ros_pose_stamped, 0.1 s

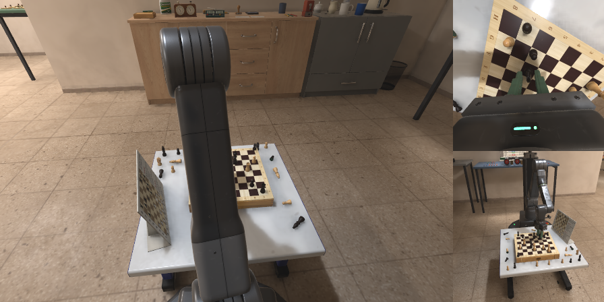R 532 46 477, 0 0 -100, 81 58 0, 25. Base. Camera -82 1 1075, 79 1 -61, 1 -100 0
pose: {position: {x: 0.5318, y: 0.0457, z: 0.4772}, orientation: {x: 0.456, y: 0.890, z: -0.001, w: 0.003}}
gripper: {position: 0.0252}
base: {forward: 0.0000, left: 0.0000, turn_left: 0.000}

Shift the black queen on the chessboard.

pose: {position: {x: 0.5316, y: 0.0458, z: 0.4818}, orientation: {x: 0.456, y: 0.890, z: -0.001, w: 0.003}}
base: {forward: -0.0001, left: -0.0001, turn_left: 0.000}
